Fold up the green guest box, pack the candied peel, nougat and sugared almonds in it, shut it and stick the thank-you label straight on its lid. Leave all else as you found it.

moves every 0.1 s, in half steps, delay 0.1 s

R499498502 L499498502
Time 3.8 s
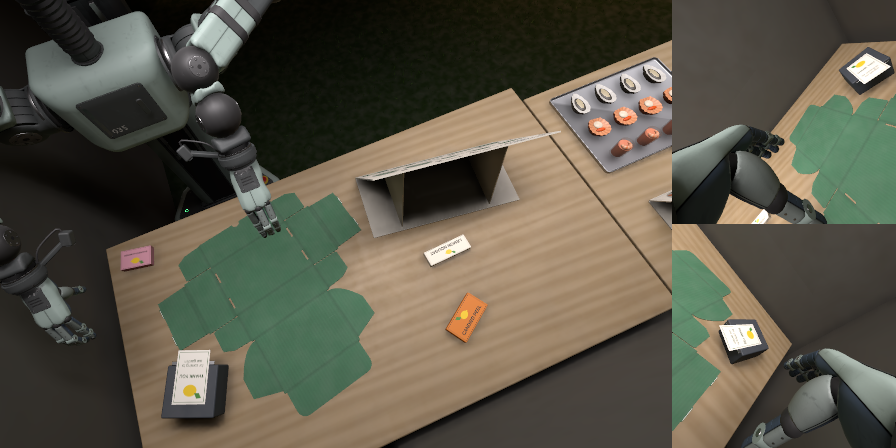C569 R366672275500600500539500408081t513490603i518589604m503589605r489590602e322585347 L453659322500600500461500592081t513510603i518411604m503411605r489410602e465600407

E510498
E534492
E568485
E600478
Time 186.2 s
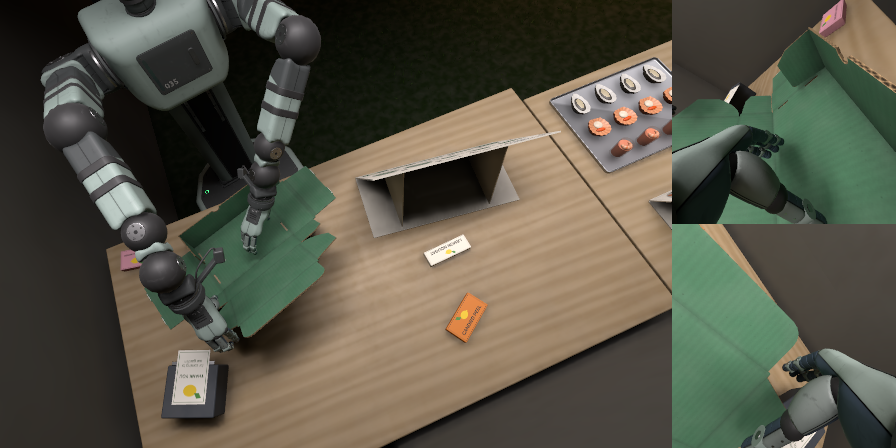C569 R431687272492599512547514413081t513490603i517586605m503589605r490591602e380622347 L434727335500600498546502589081t513510603i518411604m504410605r489410602e473632404

hold
hold
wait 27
R497500503500498500500t500507501i500499500m500498500r500497500 L511498515500494500500
R496502504501494501500t500510501i500497500m500494500r500494500 L523496528500490500500
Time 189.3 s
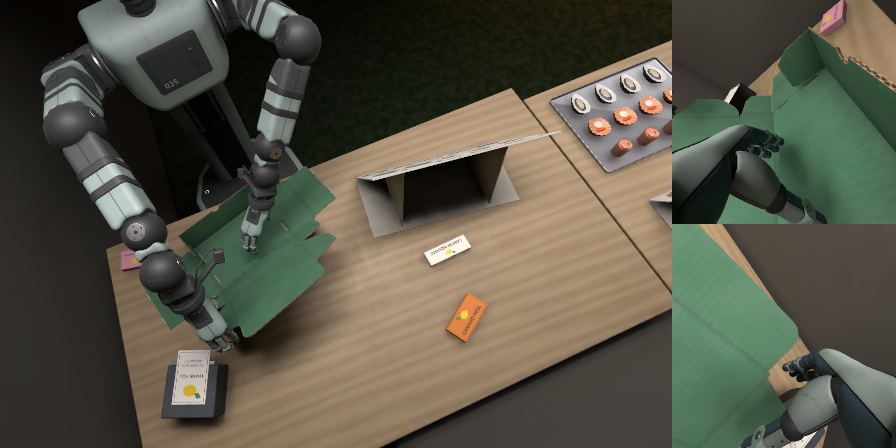C569 R431687272492599512547514413081t513490603i517586605m503589605r490591602e380622347 L434727335500600497545502589081t513510603i518411604m504410605r489410602e473632404

R491504505501492501500i500498500m500491500r500491500 L535494538499484501500
R491506505503490500500i500500499m500495500r500496500 L542492545499480501500
R491508505503490500500t500502500m500495500r500496500 L548494551499478501500
R490508504504490502500i500503498m500497500r500496500 L549496556500478500500
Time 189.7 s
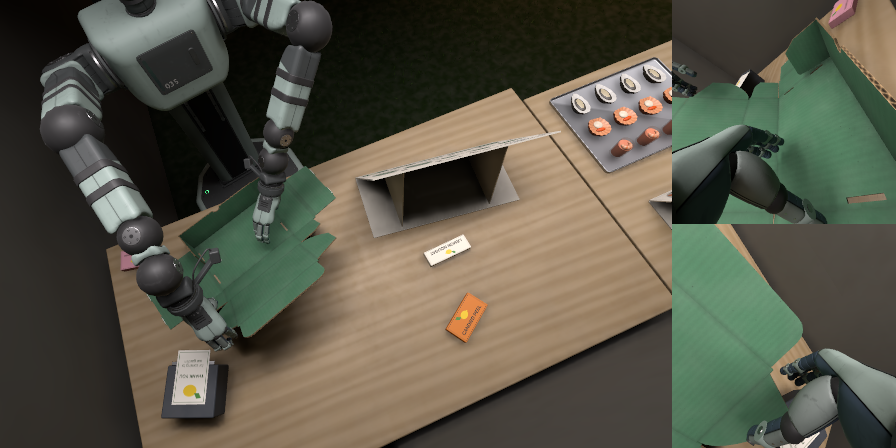C569 R430688273491599513552516416069t513499604i517579607m503582605r490583603e379622346 L442725343499600497534503594081t513510603i518411604m504410605r489410602e479629409

R490508504504488502500t500504500i500506498m500499500 L549498556500478500500
R490508504501488501500t500517500i500499500m500496500 L548500554500478500500
R491508505501490501500t500499500i501505498m500499500 L546500553499476501500e535502547
R491506505504490502500t500496500i501503498 L549500553499476501500
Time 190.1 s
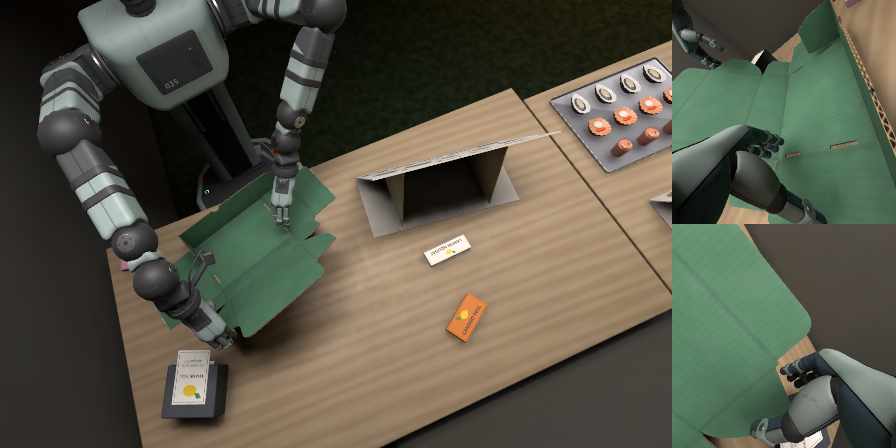C569 R428691273489598514559518421058t513508605i517578607m503579605r490579602e377623345 L452725354500600496518504598081t513510603i518411604m504410605r489410602e486627418

R491506505504490502500i501505498 L549502553500476500500
R491508505504490502500i500504498 L548504548500476500500
R490510507503490503500 L544508547500476500500
R490510507503490503500t500512500i500502499m500496500r500499500 L539510545500478500500
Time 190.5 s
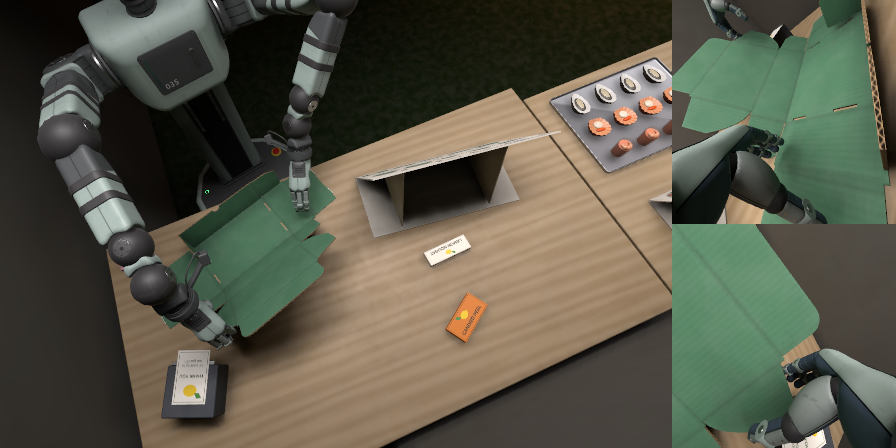C569 R427692274486598517564522426066t513501604i518579607m503578605r490579602e376625343 L463726365500600495500505600081t513510603i518411604m504410605r489410602e493627429

R491508508503490503500t501519500i500498501m500494500 L527516535501486499500
R493508507t500512500i500501500m500497500 L513520520501492499500
R496504504501496501500t500491500i500500497m500503500r500501500 L504514507
L500504503
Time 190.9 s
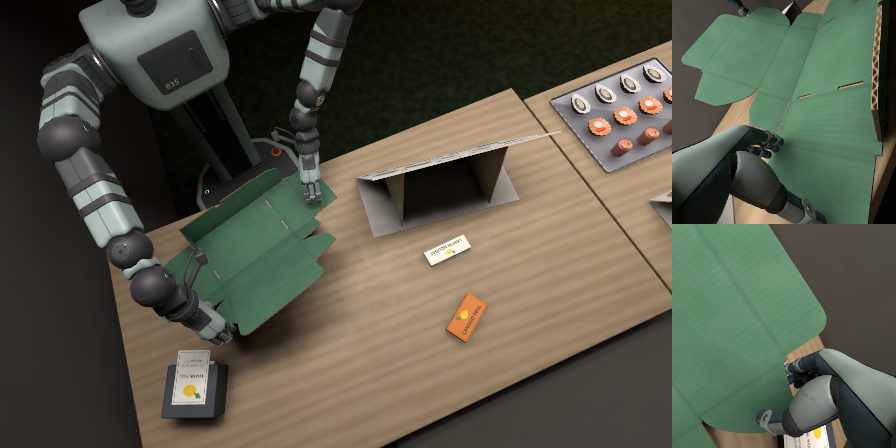C569 R426694275483597517568524430050t513515605i517579607m503574605r490578602e375625343 L468730371500600496490504599081t513510603i518411604m504410605r489410602e496629434

hold
Ri500501499
hold
Ri500500501
R497498503
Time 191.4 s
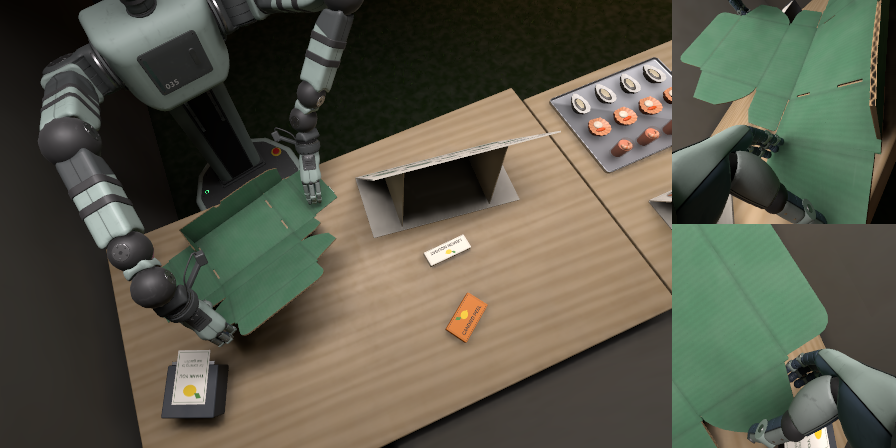C569 R426694275483597517568524431065t513501605i517578605m503578605r490579602e375626343 L468730371500600496490504599081t513510603i518411604m504410605r489410602e496629434

R497498506 L497498500
L497498500
hold
R497498503
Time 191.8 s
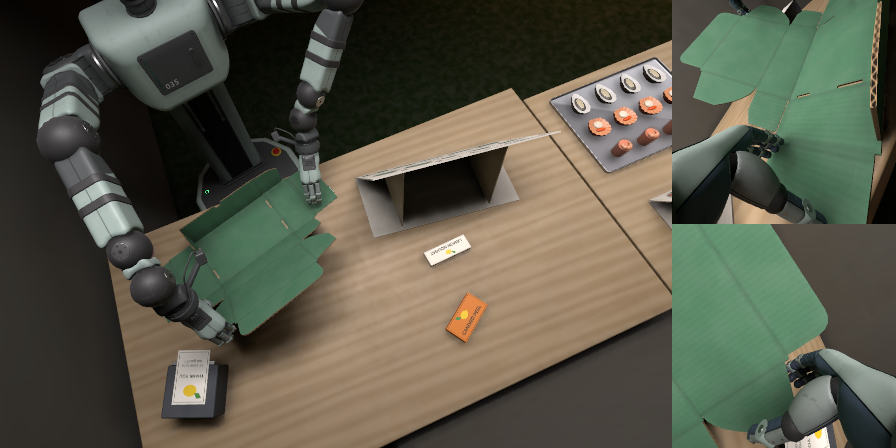C569 R425694275483597517568524431065t513500605i517578605m503578605r490579602e375625343 L468730371500600496490504599081t513510603i518411604m504410605r489410602e496629434

hold
L499502501
L499508501
L499512501
L500512500
L500514500
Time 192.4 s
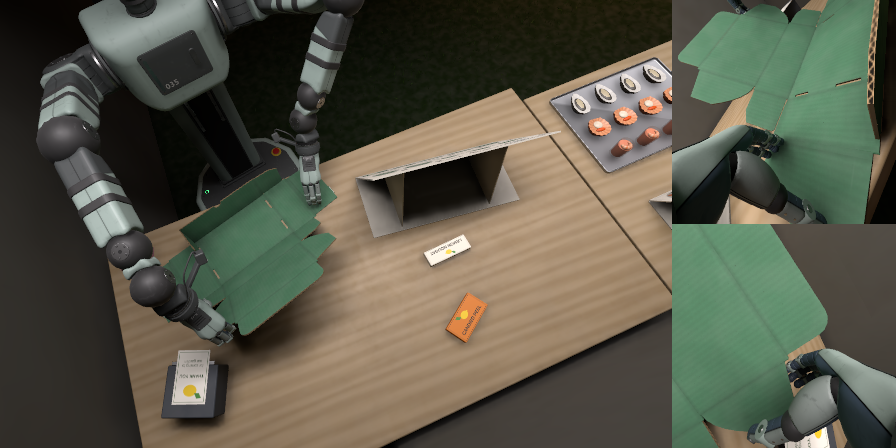C569 R425694275483597517568524431065t513500605i517578605m503578605r490579602e375625343 L468731371500600496490504599081t513511603i518411604m504410605r489410602e496630433

L500516503
L501518504
L501520504t501497501
Lt501496502m500498501
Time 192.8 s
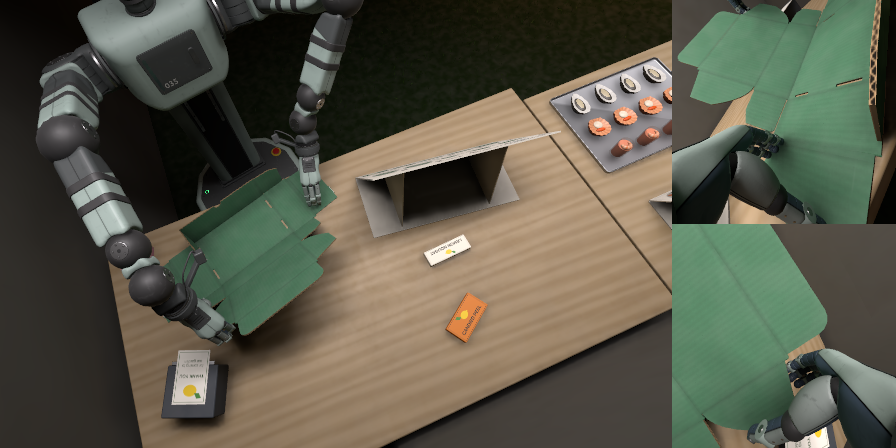C569 R425694275483597517568524431065t513500605i517578605m503578605r490579602e375625343 L468731370501600495490505599081t512513602i518411604m503412605r489410602e496630432

Lt501495502
L501522507t502494502m500497501
Lt502493502m500496501
L501520507t502492503
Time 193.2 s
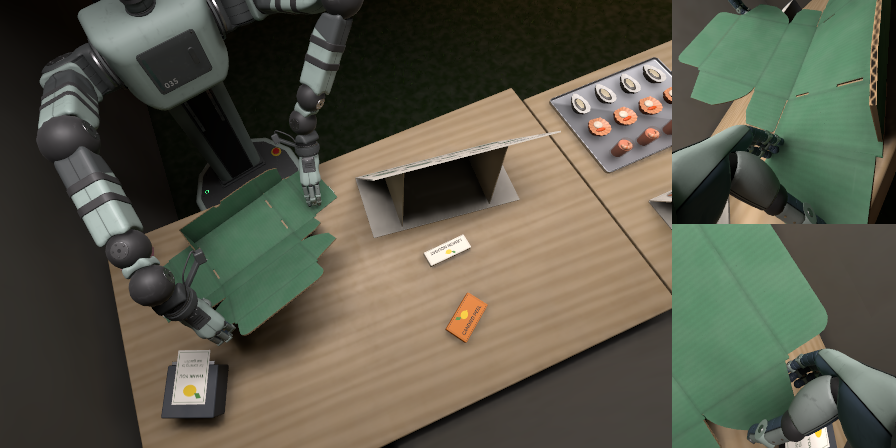C569 R425694275483597517568524431065t513500605i517578605m503578605r490579602e375626343 L468731370501600495490505599081t512514602i518411604m503412605r489410602e496631432

Lm500496501
Lt502491503m500496500
Lm500496500
Lt503491503m500495500
hold
Lt503490503
hold
Lt503490503
R497498503
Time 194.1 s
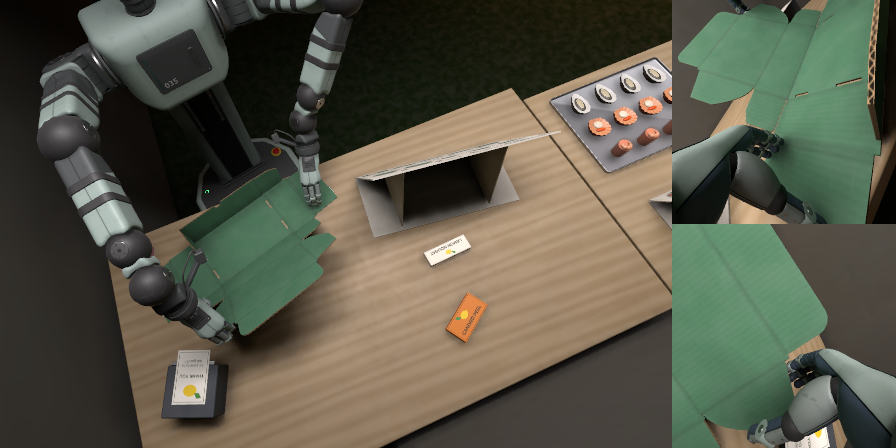C569 R425694275483597517568524431066t513500605i517578605m503578605r490579602e376626343 L468731370501600495490505599081t512512603i518411604m503410605r489410602e496630432

R491494508499498499500 Lt503489503
R483490514499496499500 L500520503500500500500
R478486520499494499500
R475484526499494499500 Lt503488503
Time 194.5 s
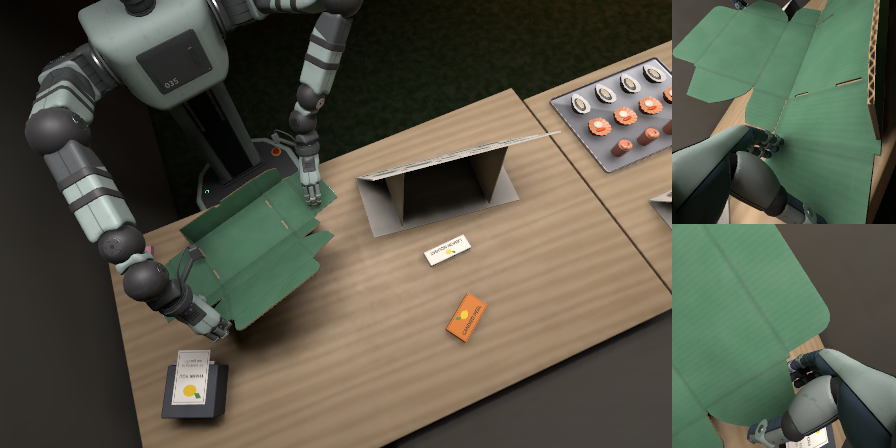C569 R423693277483597516569523432066t513500605i517578605m503578605r490579602e374622344 L468731370501600496490505599081t512512603i518411604m503410605r489410602e496630432

R474482527497494497500i501500500
R474484527500494497500 Lt504487504
R474486527500494497500
R474490527497494497500 Lt504486504
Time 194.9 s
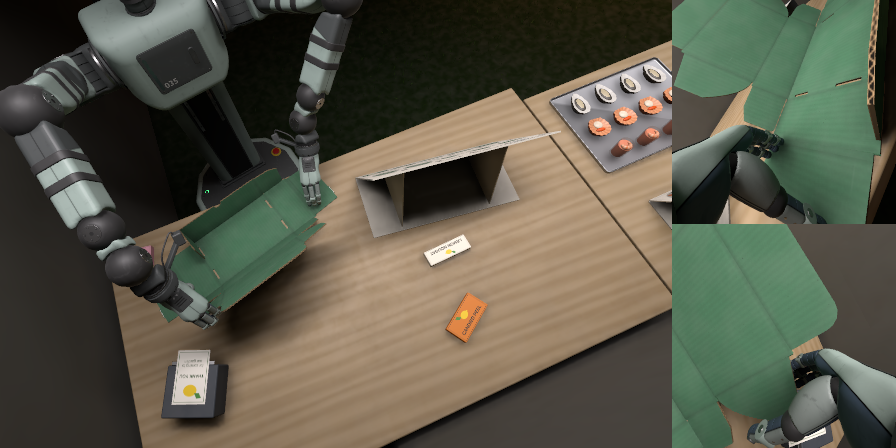C569 R417689283485598514573521435066t513500605i518579605m503578605r490579602e368612347 L468731370501600496490504599081t512512603i518411604m503409605r489410602e496630432

R474490527496492496500
R474492527496490496500 Lm500498500
R471492527496490496500
R472494529497490494500i499499500 Lt504486504
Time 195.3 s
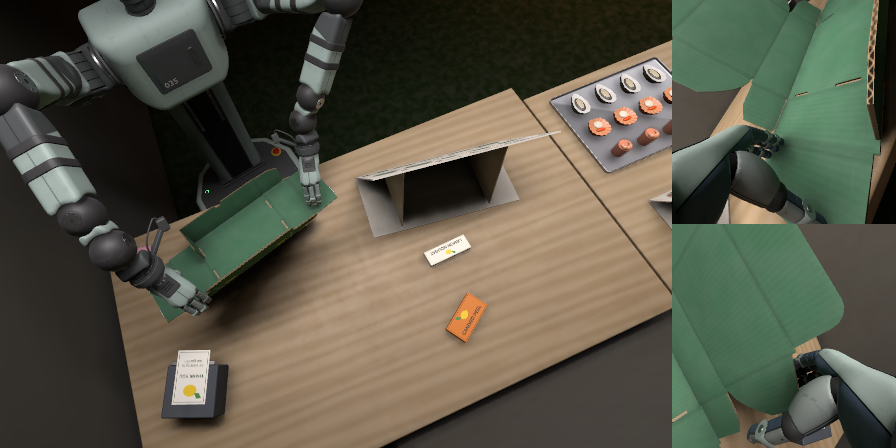C569 R412687289487599510577516439066t513500605i518579605m503578605r490579602e362604351 L468731370501600496490504599081t512511603i518411604m503409605r489410602e496630432

R472498529497488494500 Lm500499500
R474502527497486494500
R472504526496486493500
R472506526496486493500
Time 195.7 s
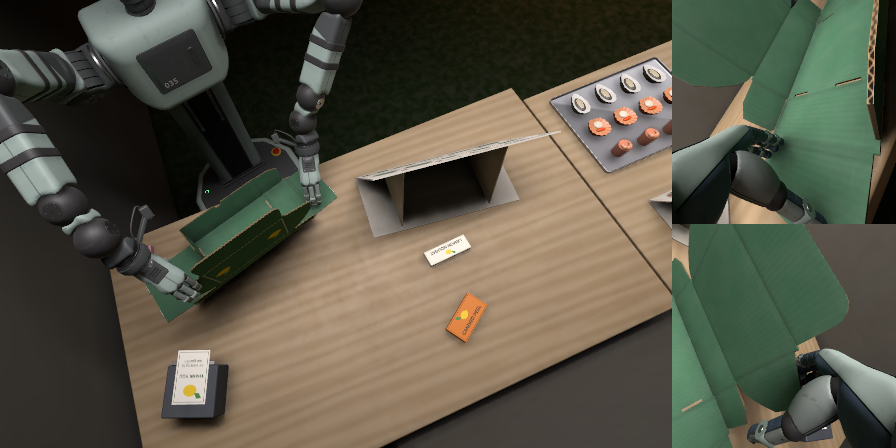C569 R406686295491599506583511446066t513500605i517579605m503578605r490579602e356599354 L468731370501600496490504599081t512511603i518411604m503409605r489410602e496630432

R471508527496486493500
R472508529496488493500 Lm500500501
R472510529497488494500i501499500 Lt504485503
R472512526499488496500
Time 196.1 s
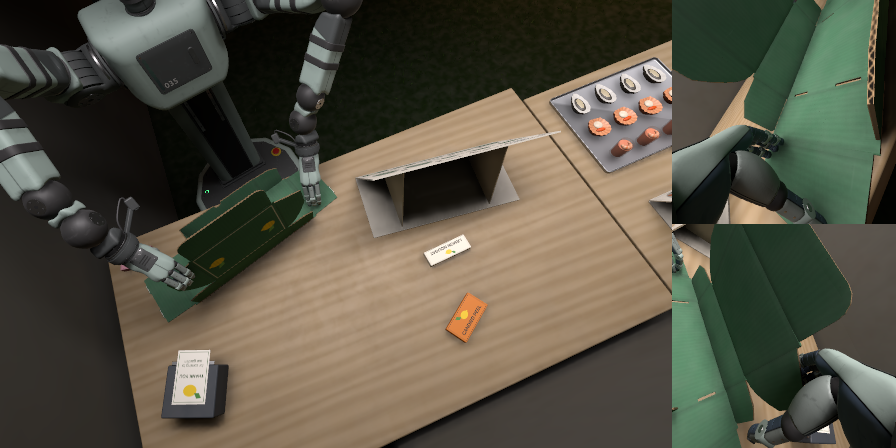C569 R400687300496600503588505453066t513500605i517579605m503578605r490579602e348596355 L468731370501600496490504599081t512511603i518411604m503409605r489410602e496630432

R474514525499488496500 Lm500501500
R477516522496488496500
R481512518497490497500i500498501
R488508511500494497500 Lt505484504
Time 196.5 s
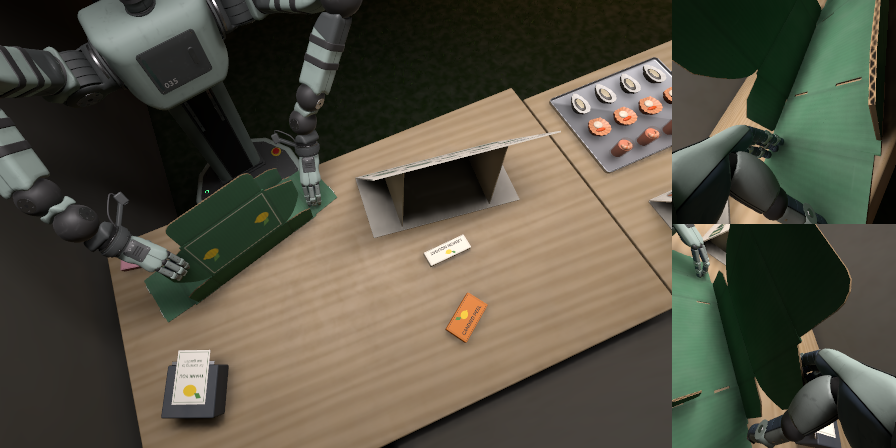C569 R395690305499600500592501461066t513500605i518580605m503578605r490579602e342595356 L468731370501600496490504599081t512512603i518411604m503409605r489410602e496630432

R494504505 Lt505483504
Ri500497501 Lm500502501
hold
Ri500497500
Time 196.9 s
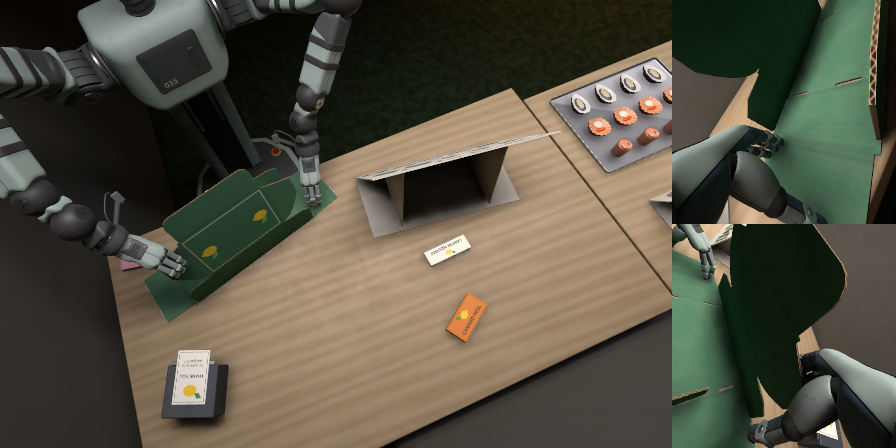C569 R393691307501600500593499463066t513500605i518579606m503578605r490579602e340596356 L468731370501600496490504599081t513512603i518411604m503409605r489410602e496630432

Lt504482504
Lm499503501
R500502497
R502504496
Lt505482505m500503502
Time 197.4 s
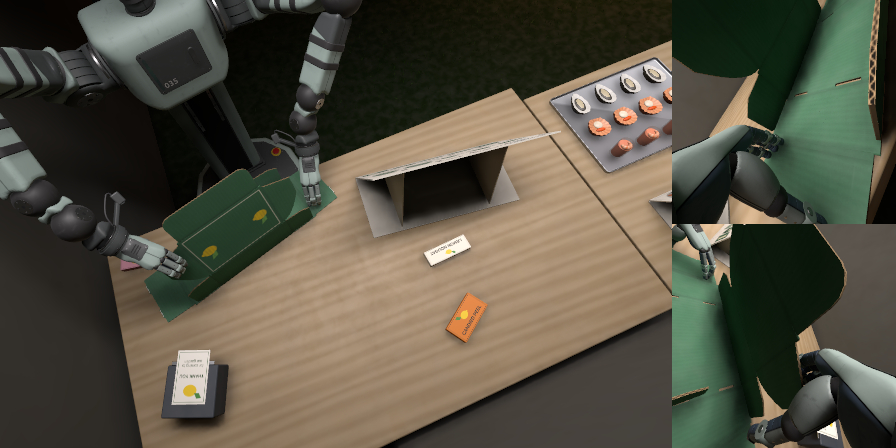C569 R393691306501600500593500463066t513500605i518578605m503578605r490579602e340596355 L468731370501600496490504599081t513512603i518411604m503409605r489410602e496630432

Lt505481505
Lm500504502
R500500503
R496500507
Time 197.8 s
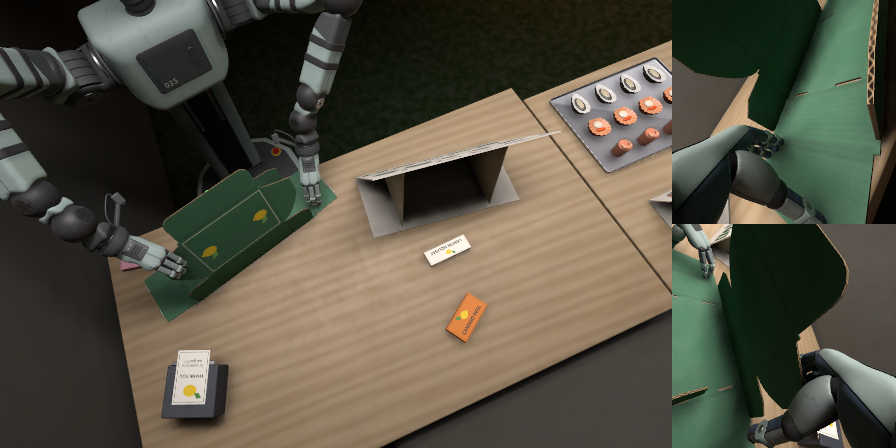C569 R393692306501600500593500463066t513500605i517578605m503578605r490579602e341596355 L468731370501600496490504599081t513510603i518411604m503409605r489410602e496630432

R491502514500498500500
R485504522500496500500
R479504528500494500500
R478506529i501499500 Lm500505501
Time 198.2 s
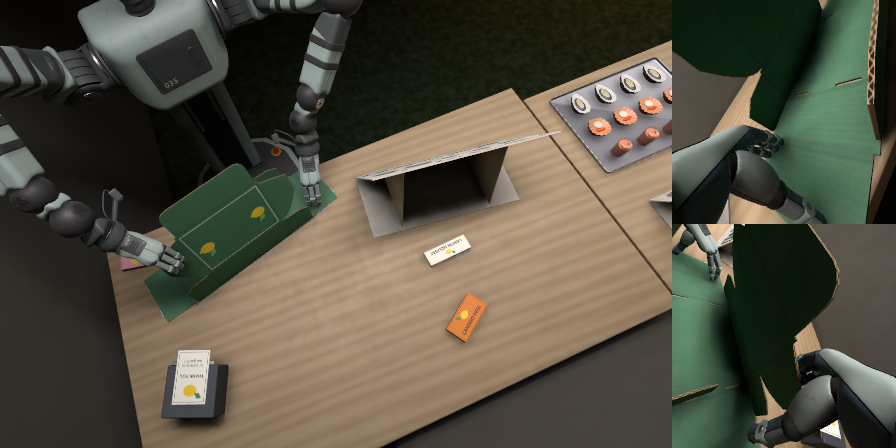C569 R391692310501600500594500465066t513500605i517578605m503578605r490579602e339595356 L468731370501600496490504599081t513510603i518411604m503409605r489410602e496630432

R479510530500496500500
R479512528
R478516526
R478520526 Lt504482504
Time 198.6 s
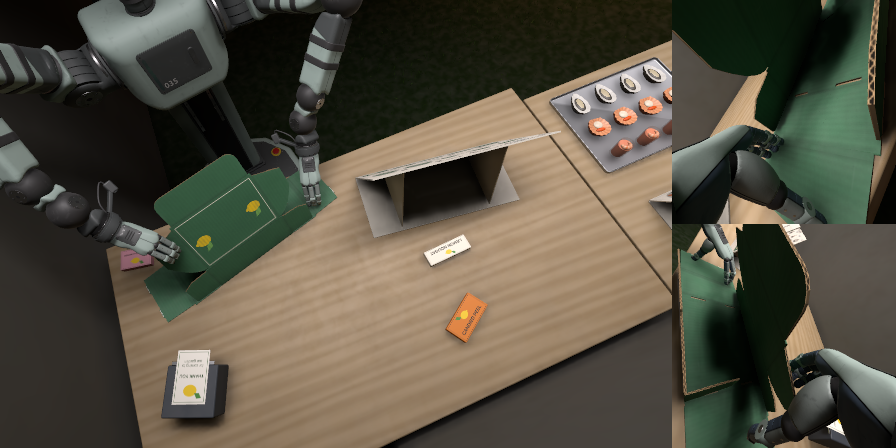C569 R386694316501600500594499467066t513500605i518579605m503578605r490579602e336594358 L468731370501600496490504599081t513511603i518411604m503410605r489410602e496630432

R479520528
R481522526 Lt504483503m500506501
R482522525
R485520522 Lt504483503
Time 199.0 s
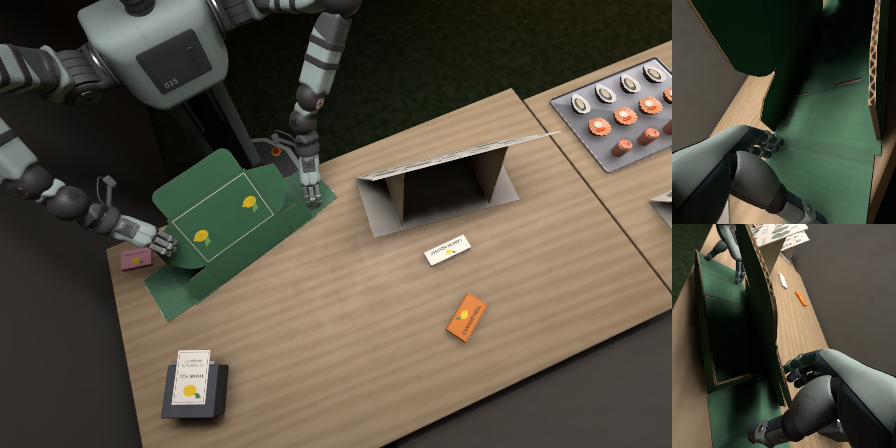C569 R382699321501600500594499467066t513500605i518579605m503578605r490579602e333594359 L468731370501600496490504599081t513511603i518411604m503410605r489410602e496630432

R490514515
R495508510 Lt504482504
R498504504i500497501
hold
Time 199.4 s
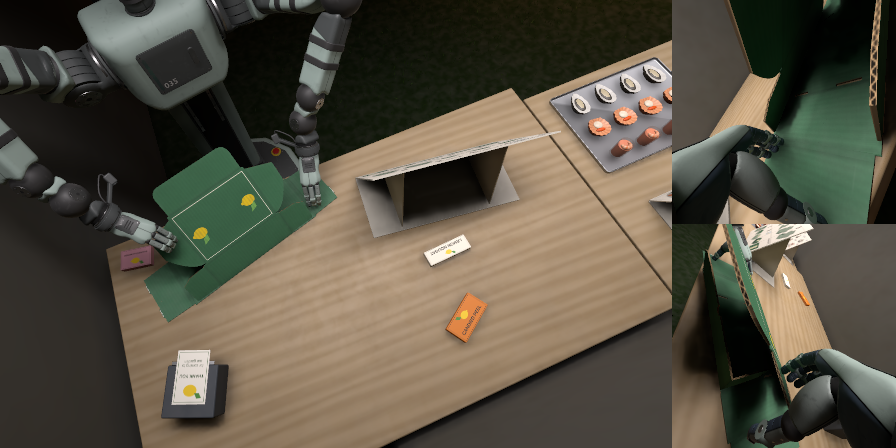C569 R380701324501600500594499467066t513500605i518579605m503578605r490579602e331595358 L468731370501600496490504599081t513512603i518411604m503410605r489410602e496630432

Lt504481504
hold
Ri500498500
hold
hold
Lt504480504
Ri500499500
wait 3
Lm500506501
hold
Ri500499500 Lt504480505m500507502
hold
Lt504481504
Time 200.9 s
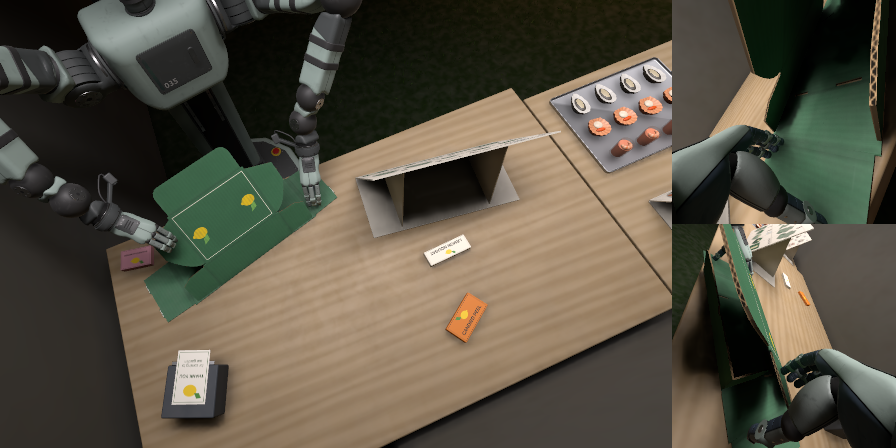C569 R379701324501600500594499467066t513500605i518578605m503578605r490579602e331595358 L468731370501600496490504599081t513511603i518411604m503410605r489410602e496630432

R504494496
R509488489
R515480481
R521474475
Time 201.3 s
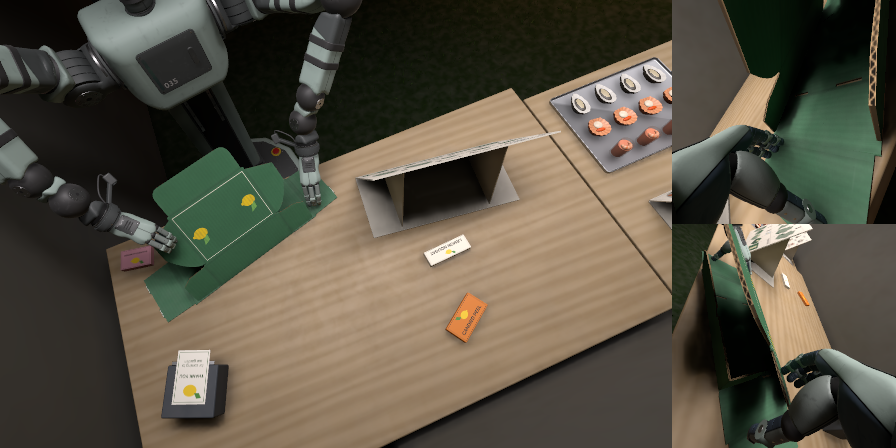C569 R380700323501600500594499467066t513500605i517579605m503578605r490579602e332594358 L468731370501600496490504599081t513511603i518411604m503410605r489410602e496630432

R524472470500500503500
R525474468501500504500 Lm500507501
R524474467503500506500
R524476467503500506500
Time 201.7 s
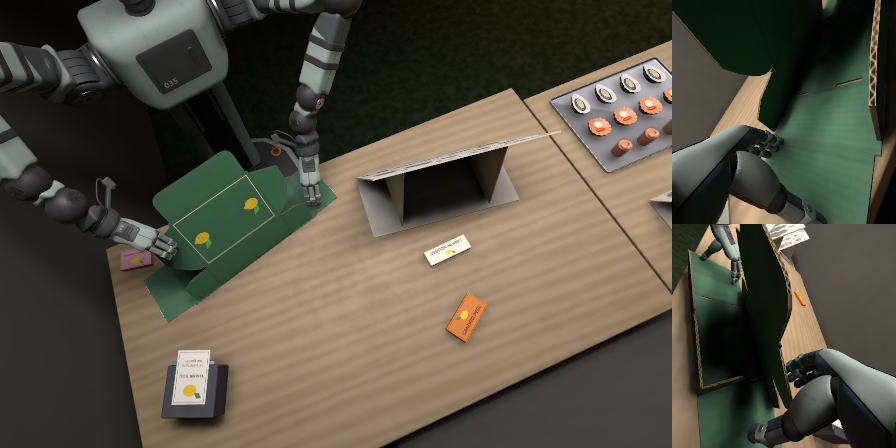C569 R385694317499600500594501467066t513500605i518578605m503578605r490579602e336593359 L468731370501600496490504599081t513511603i518411604m503410605r489410602e496630432

R524478467503500506500 Lt503481504
R524480464500500506500i500501500 Lm500507501
R523482463500500506500
R524482461503500506500
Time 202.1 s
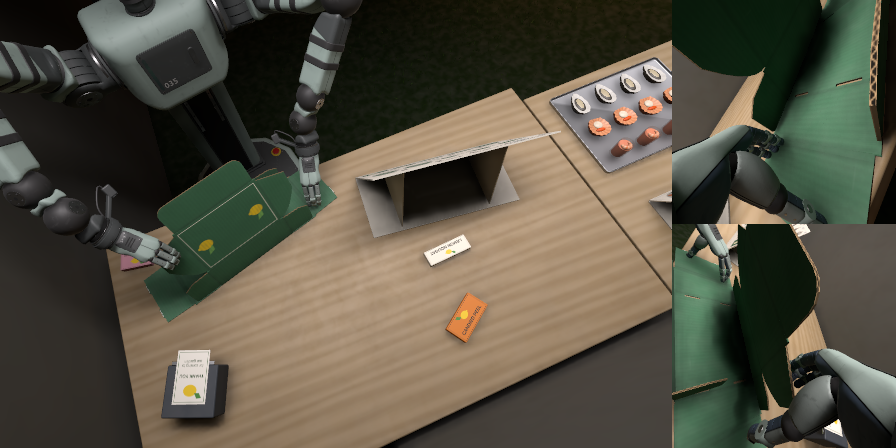C569 R389690310495600502594506467065t513500605i518578605m503578605r490579602e341593359 L468731370501600496490504599081t513511603i518411604m503410605r489410602e496630432

R520486463503500506500
R514488462501500504500
R504492461500500503500
R494496459
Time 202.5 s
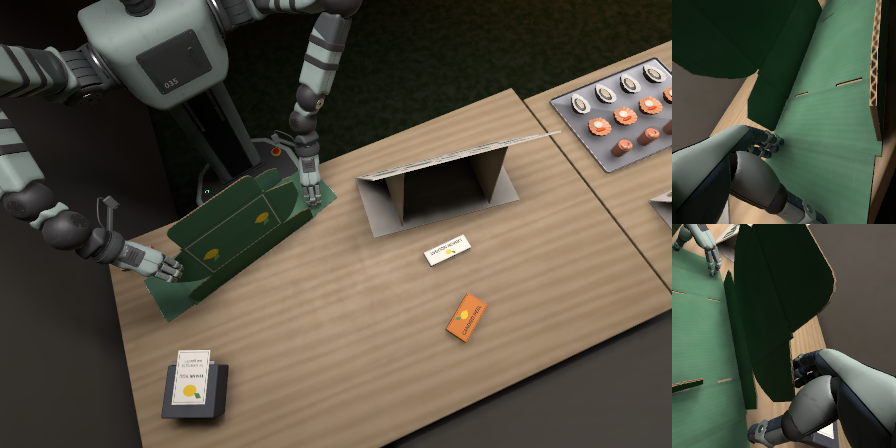C569 R393686302491600504594510467066t513500605i518579605m503578605r490579602e345595356 L468731370501600496490504599081t513511603i518411604m503410605r489410602e496630432

R487498460
R482502463
R474506467500500497500
R468510472499500496500
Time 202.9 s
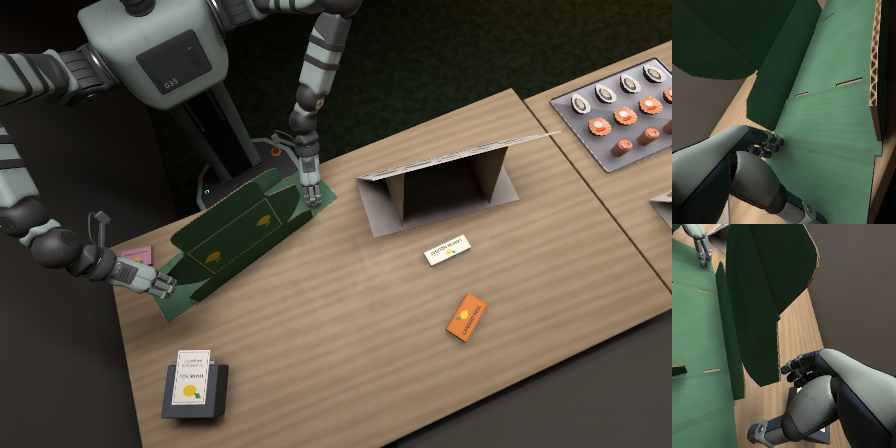C569 R391686293490599503594510467066t513500605i518579605m503578605r490579602e344599352 L468731370501600496490504599081t513511603i518411604m503410605r489410602e496630432

R470510479499500496500 Lt503480504m500508501
R478508485497500497500 Lm500508502
R488506492
hold
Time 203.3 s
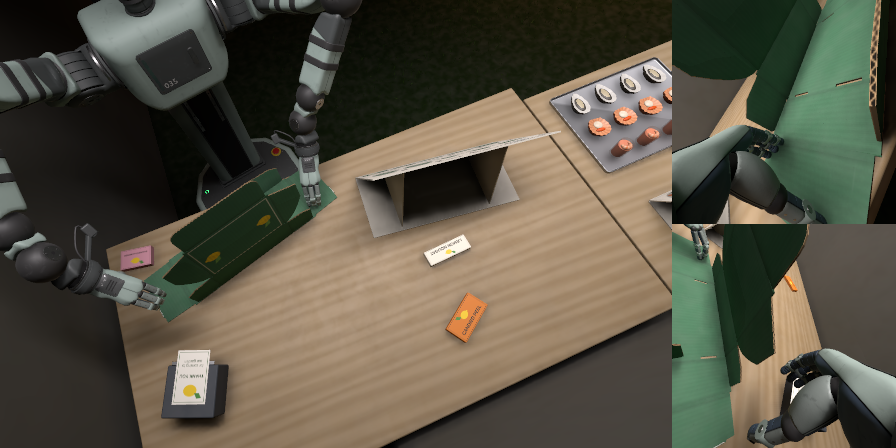C569 R385688288493600503594507467066t513500605i518579605m503578605r490579602e340602349 L468731370501600496490504599081t512511603i518411604m503410605r489410602e496630432

Lt504480504
R503500500
Rt500498500i500501500m500502500r500502500
R494506511500500497500t500495500i500505500m500505500r500505500
R482514525497500494500t500492499i500508499m500509500r500508500
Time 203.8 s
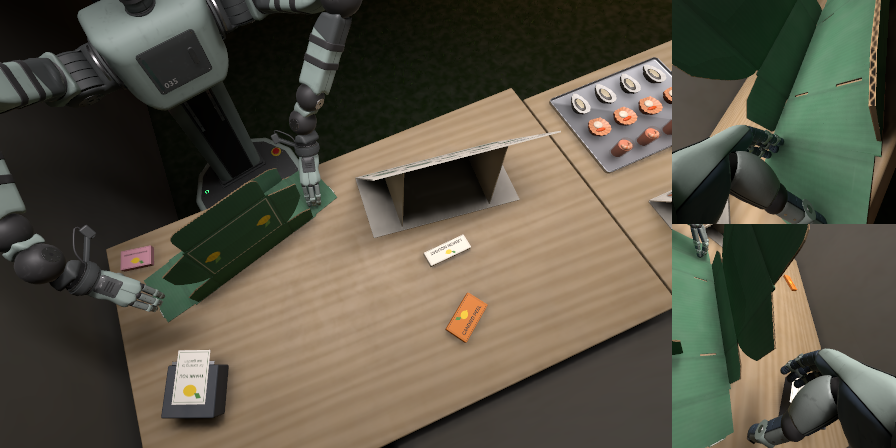C569 R384688288493600502594507467066t513500605i518579605m503578605r490579602e340603348 L468731370501600496490504599081t512511603i518411604m503410605r489410602e496630432

R472522543497500491500t500491498i500508499m500510500r500508500
R471528557496500490500r500506500
R488530563497502491500t500496499
R512530566
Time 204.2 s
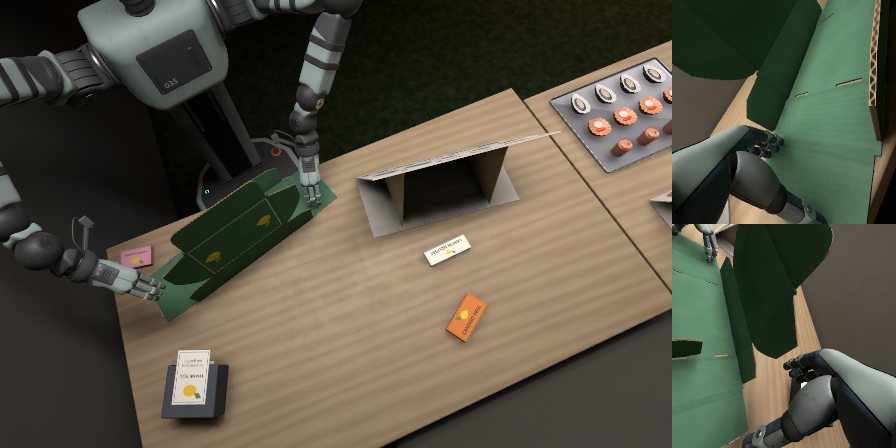C569 R379693296499600500594501467081t513491603i518589604m503589605r490589603e334600351 L468731370501600496490504599081t513511603i518411604m503410605r489410602e496630432

R533528565499502499500
R544528562e518492502
R554526559 Lm501507501
R562526555501500499500
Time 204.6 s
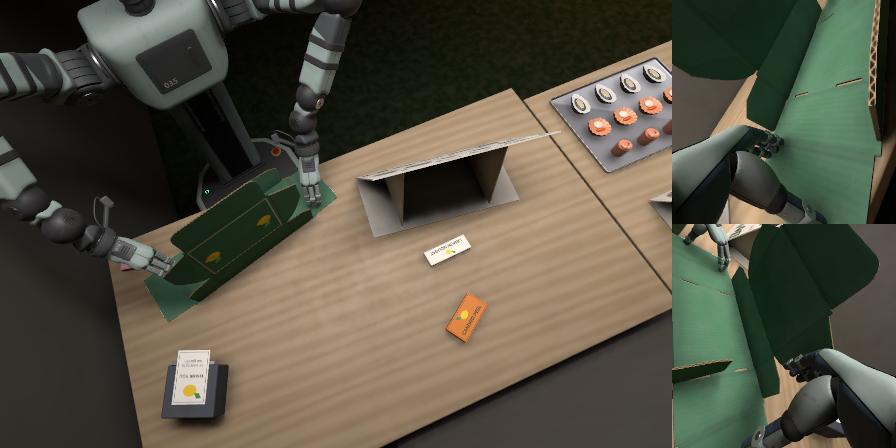C569 R384699310502600499594498466081t513489603i518589604m503590605r490590603e335598353 L468731370501600496490504599081t513511603i518411604m503410605r489410602e496630432

R567522552
R568522549500500497500 Lt504480504
R566526545
R561532539
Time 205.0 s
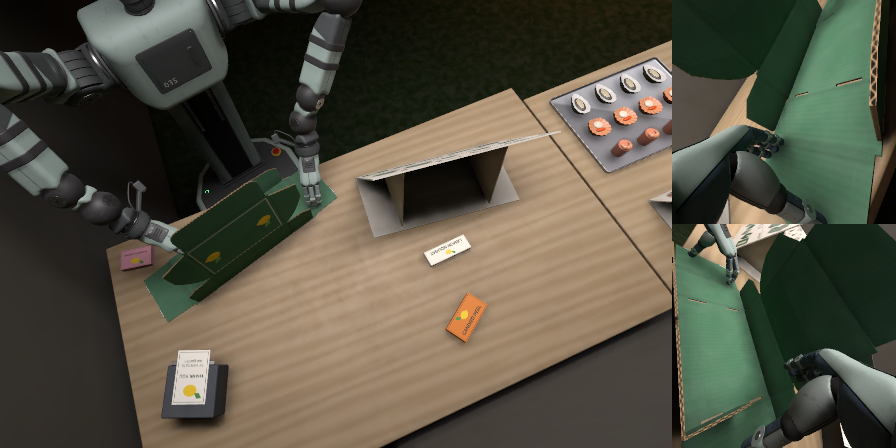C569 R398704321503600499594497465081t513489603i518589604m503590605r490590603e345598352 L468731370501600496490504599081t513511603i518411604m504410605r489410602e496630432

R550548530499500499500
R539562518
R527574508
R515580505 Lm500507501
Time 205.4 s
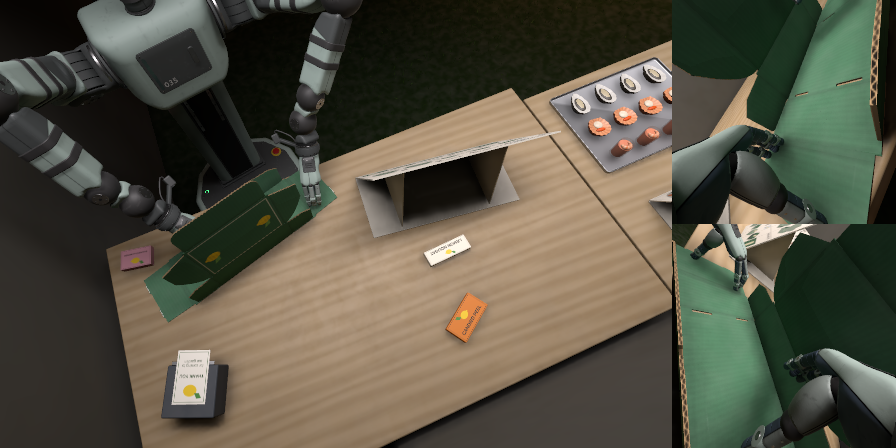C569 R409714327504600499594496465081t513489603i518589604m503590605r490590603e356604348 L468731370501600496490504599081t513511603i518411604m504410605r489410602e496630432

R506572503
R501556501 Lt503480504
R500534500 L500520506
hold
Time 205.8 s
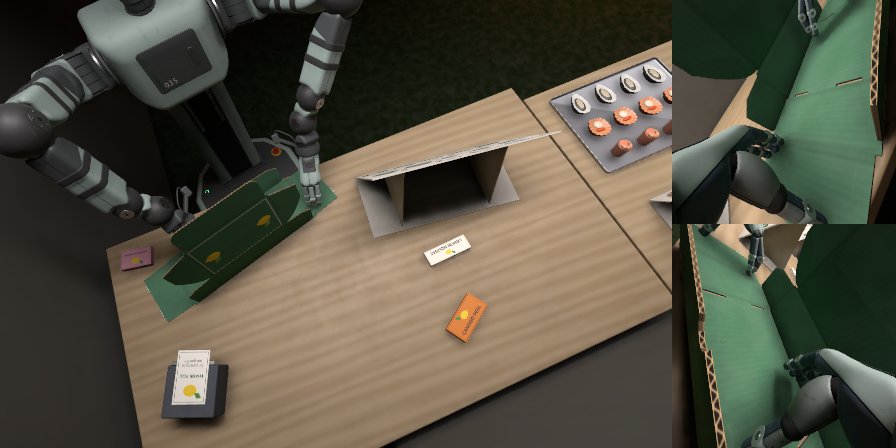C569 R411728328504600499594496466081t513489603i518589604m503590605r490590603e362617341 L468731370501600496490504599081t513511603i518411604m504411605r489410602e496630432

hold
hold
Lt503480504m499507502
hold
R500502500
